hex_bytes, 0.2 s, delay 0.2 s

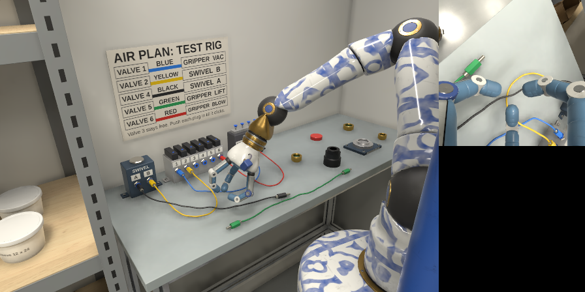R -15 454 694, -54 82 -20, -72 -32 62, 31, tips 0 -23 132, 20 12 132, -20 12 133. Base. Camera 532, -2 41 91, 100 5 0

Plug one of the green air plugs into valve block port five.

7D77458AA8168057EBC8C800800800800800800800800800800800800
